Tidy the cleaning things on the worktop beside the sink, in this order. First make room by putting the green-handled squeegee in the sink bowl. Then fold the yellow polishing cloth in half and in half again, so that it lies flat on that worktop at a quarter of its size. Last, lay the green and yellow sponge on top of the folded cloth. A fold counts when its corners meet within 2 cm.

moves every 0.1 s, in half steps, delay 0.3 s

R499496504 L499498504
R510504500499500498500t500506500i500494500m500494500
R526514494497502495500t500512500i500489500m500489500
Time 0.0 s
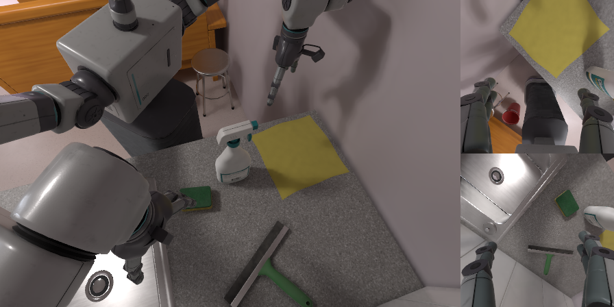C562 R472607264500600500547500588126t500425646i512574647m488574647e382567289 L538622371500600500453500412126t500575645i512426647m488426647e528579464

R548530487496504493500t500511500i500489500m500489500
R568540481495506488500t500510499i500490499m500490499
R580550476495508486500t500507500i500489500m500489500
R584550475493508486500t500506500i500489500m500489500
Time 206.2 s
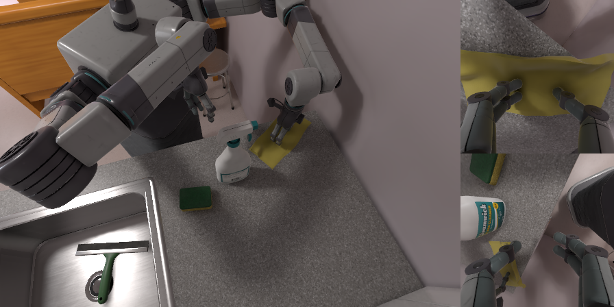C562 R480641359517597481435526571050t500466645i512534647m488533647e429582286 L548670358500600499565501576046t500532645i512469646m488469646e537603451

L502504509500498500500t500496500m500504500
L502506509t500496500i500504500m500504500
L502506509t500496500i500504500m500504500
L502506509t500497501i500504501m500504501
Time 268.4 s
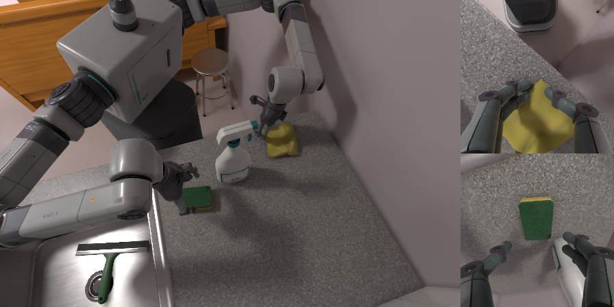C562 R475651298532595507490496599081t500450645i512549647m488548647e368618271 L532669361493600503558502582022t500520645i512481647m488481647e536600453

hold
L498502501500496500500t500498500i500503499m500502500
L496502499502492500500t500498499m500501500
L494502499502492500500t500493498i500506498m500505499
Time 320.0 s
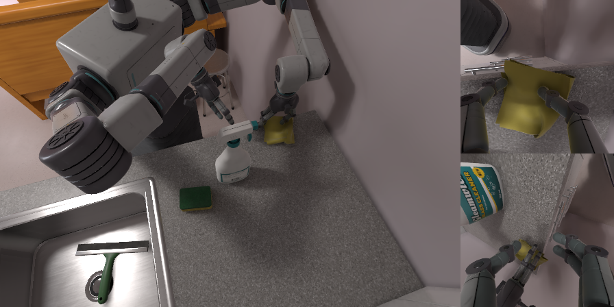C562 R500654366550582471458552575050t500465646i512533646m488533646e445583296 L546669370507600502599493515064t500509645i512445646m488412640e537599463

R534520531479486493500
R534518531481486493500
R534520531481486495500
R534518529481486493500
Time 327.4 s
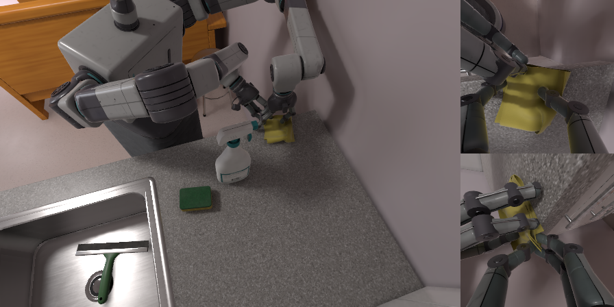C562 R536672379570557458451582529000t500492646i512506647m488502647e468587330 L546668370514599502598486515064t500509645i512444647m488412640e536597462

Rm500497498 L498500500
hold
hold
hold
L498498500500500500500
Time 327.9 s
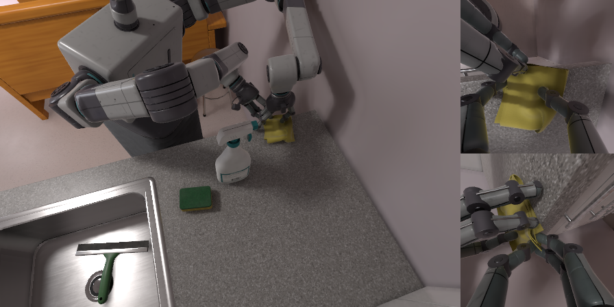C562 R536672380570557458451582529000t500492646i512506648m488503647e469587330 L546667370517598503597482516064t500509645i512445646m488412640e536596461

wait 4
R494498499
R492498498
R490496498
R493496496
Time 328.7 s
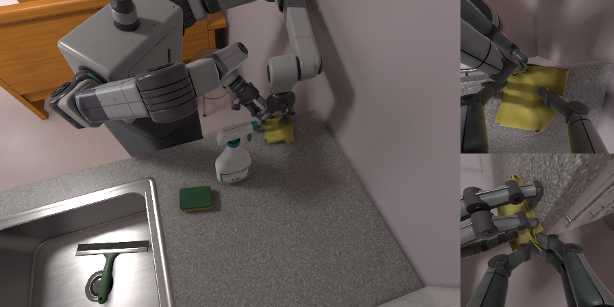C562 R536672380570557458451582529000t500492646i512506648m488503646e469587330 L546667370517599503597483516064t500509645i512445647m488412640e536596461

R491496496
R490498498
R490498498
R492498498
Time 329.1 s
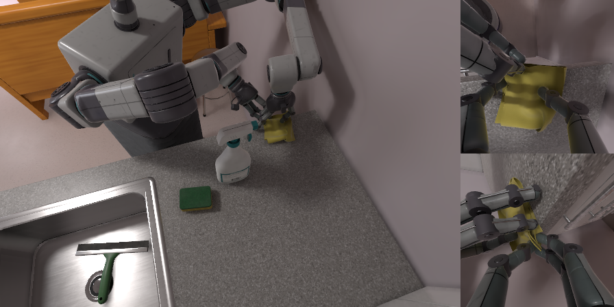C562 R535672379570557458451582529000t500492646i512506648m488503646e468587329 L546667370517599503597483516064t500509645i512445647m488412640e536596461

hold
R496496499
hold
hold
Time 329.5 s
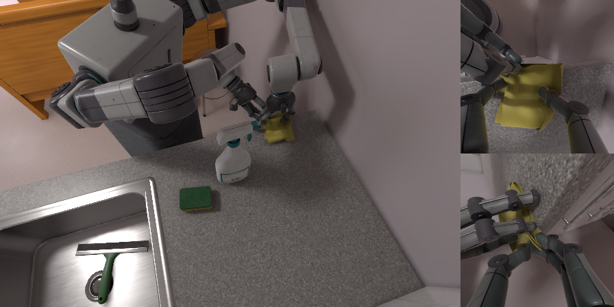C562 R533672379570557458451582529000t500492646i512506648m488503646e468586329 L546667370517599503597483516064t500509645i512445647m488412640e536596461

hold
R494498499
R492498498
R491496496
R491496496
R490496498
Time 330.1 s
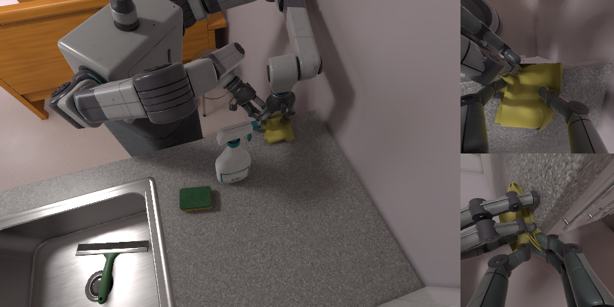C562 R533672379570557458451582529000t500492646i512506648m488503646e468586329 L546667370517599503597483516064t500509645i512445647m488412640e536596461

R490498498
hold
hold
hold
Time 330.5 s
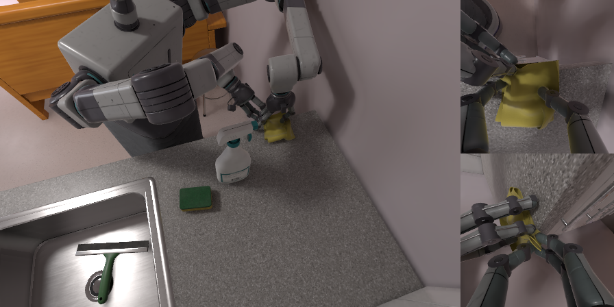C562 R531672378570557458451582529000t500492646i512506648m488503646e467586328 L546667370517599503597483516064t500509645i512444647m488412640e536596461

Rt500505498i500495498m500498499
Rt500497499i500504499m500507500
Rt500487499i500514499m500517500
Rt500483499i500517499m500520500
R496496499t500484500i500516500m500517501
Rt500492500i500509500m500509500
hold
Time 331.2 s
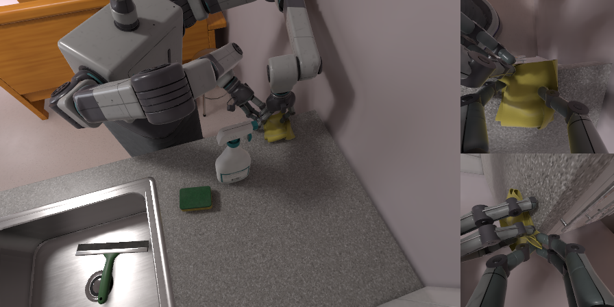C562 R531672378570557458451582529009t500486645i512512647m488511646e467586328 L546667370517599503597483516064t500509645i512445647m488412640e536596461

Ri500501500
hold
hold
hold
hold
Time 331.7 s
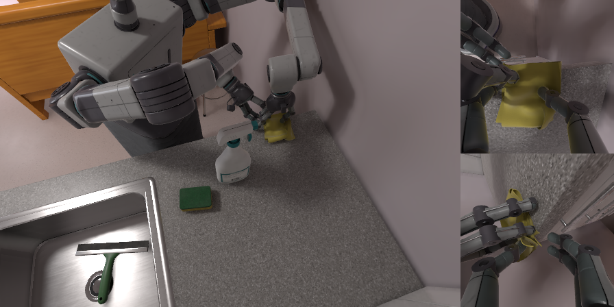C562 R531672378570557458451582529032t500475645i512524647m488524646e467586328 L546667370517599503597483516064t500509645i512445647m488412640e536596461

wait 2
R496498501
R488498505
R481498510
R477498511
R477500511
R479500511
R479498511
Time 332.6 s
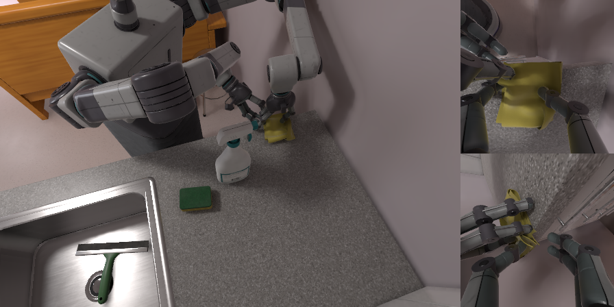C562 R529672379570557458451582529032t500475645i512524647m488524646e467586329 L546667370517599503597483516064t500509645i512445647m488412640e536596461

R481498510
R484498508
hold
hold
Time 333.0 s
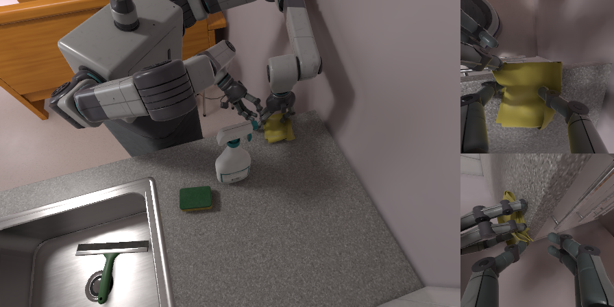C562 R525672382570557458451582529032t500475645i512524647m488524646e468586330 L546667370517599503597483516064t500509645i512445647m488412640e536596461

hold
L498500500499500504500
L500502500498500508500
L500504500497500512500
L500504500497500512500
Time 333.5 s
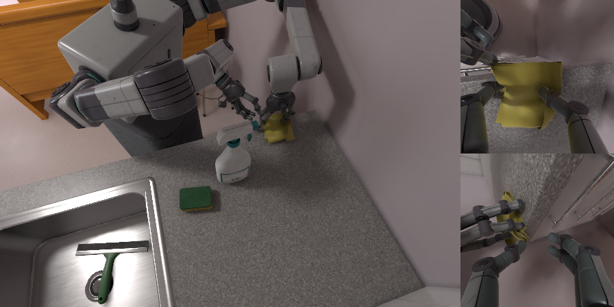C562 R524673383570557458451582529032t500475645i512524647m488524646e468586331 L546667370517599503597483516064t500509645i512445647m488412640e536596462

L500504500500500510500
L500502500501500506500
hold
hold
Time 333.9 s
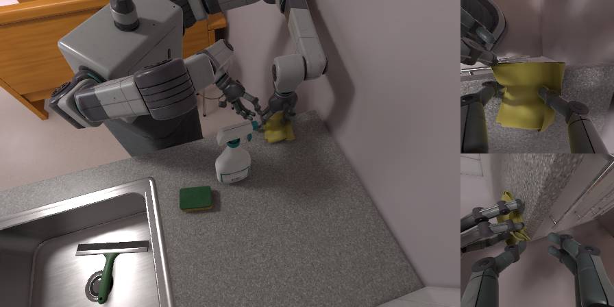C562 R524673383570557458451582529032t500475645i512524647m488524646e468586331 L546668370509600502598491516063t500509645i512445647m488412640e537599463

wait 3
R492494498 L496500499
R488492499
R484490498
R484492498
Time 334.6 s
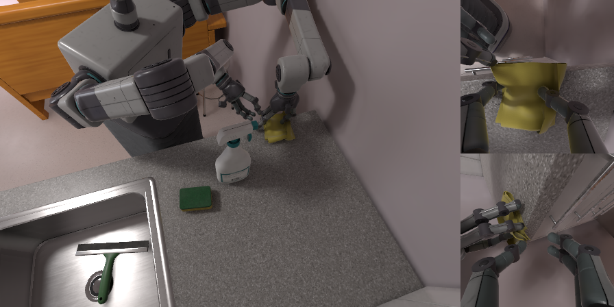C562 R524672383570557458451582529032t500475645i512524647m488524646e468586331 L546669370506600502598494516063t500509645i512445647m488412640e537600463

R486492499 L499500494
R486492499 L503500486
R490492500 L504500482
L505500481
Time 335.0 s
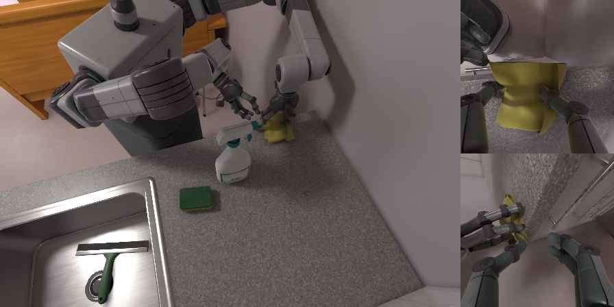C562 R521671382570557458451582529032t500475645i512524647m488524646e467585330 L546669370506600502598494516063t500509645i512446647m488412640e537600462

L504500482
L504500482
L504498482
L504498482
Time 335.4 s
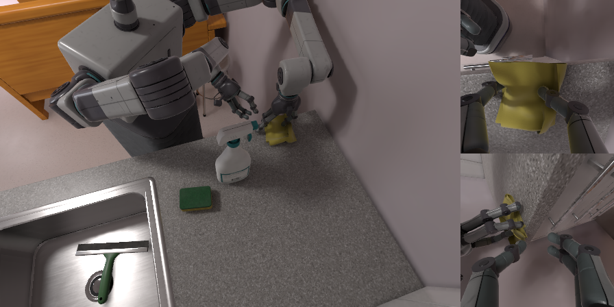C562 R520670383570557458451582529032t500475645i512524647m488524646e467584330 L547669367506600502599494516063t500509645i512445647m488412640e537600459

L504498482
L502498482
L504498482
L504500482
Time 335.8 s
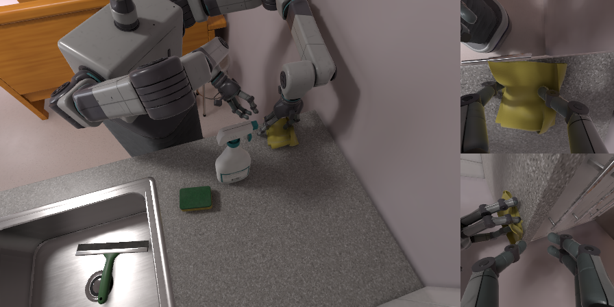C562 R520671383570557458451582529032t500475645i512524647m488524646e467584330 L549669364506600502599494516064t500509645i512445647m488412640e537601456

L504500484
L501498488
L500498492
hold
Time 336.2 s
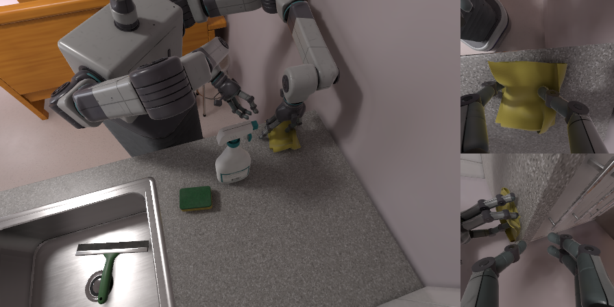C562 R520670383570557458451582529032t500475645i512524647m488524646e467584330 L550669360506600502599494516064t500509645i512445647m488412640e536601452

hold
hold
L498500500498504500500
L499500496498508500500
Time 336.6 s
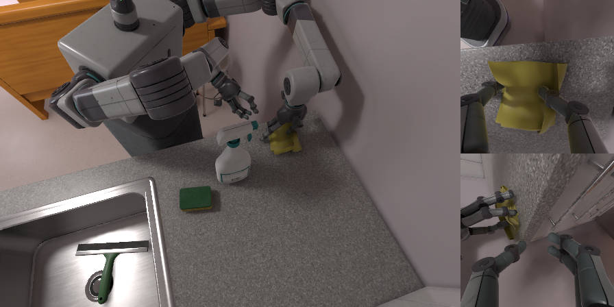C562 R520670383570557458451582529032t500475645i512524647m488524646e467584330 L550669359506600502599494516063t500509645i512445647m488412640e536601451

L497500493500512500500
L496498493500514498500
L496498493500514498500
L496498493500514498500
L497500493500514498500
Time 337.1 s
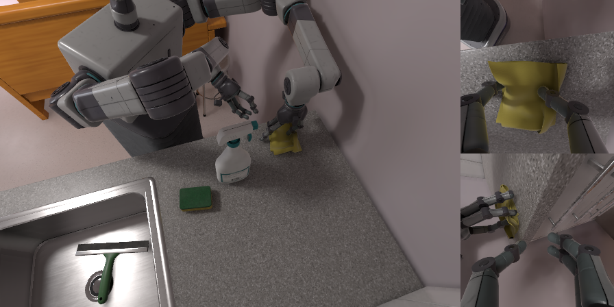C562 R520670383570557458451582529032t500475645i512524647m488524646e467584330 L550669358506600501599494511064t500509645i512445647m488412640e536602451

L497498493500514498500
L497498493500514500500
L496500493500514500500
L497498495500510498500
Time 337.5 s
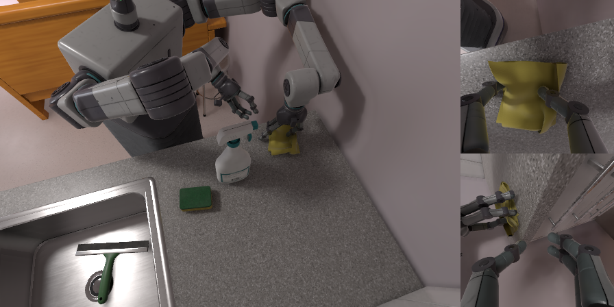C562 R520670383570557458451582529032t500475645i512524647m488524646e467584330 L550669357506600501600494501063t500509645i512445647m488412640e536602450

L497498497500508498500
hold
hold
hold
